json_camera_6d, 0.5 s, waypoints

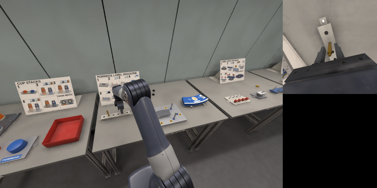R -170 146 822, 0 78 63, 24 61 -75, 32. Base. Head -14 39. Camera 1553, 0 -78 -63
{"arm": {"position": [-0.170, 0.146, 0.822], "rotation": [0.971, -0.152, 0.187, 0.241, 0.613, -0.752], "gripper": 0.032}, "base": [0.000, 0.000, 0.000], "head": [-0.250, 0.680]}

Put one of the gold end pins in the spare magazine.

{"arm": {"position": [-0.170, 0.145, 0.821], "rotation": [0.971, -0.153, 0.186, 0.241, 0.612, -0.753], "gripper": 0.000}, "base": [0.000, 0.000, -0.001], "head": [-0.250, 0.680]}
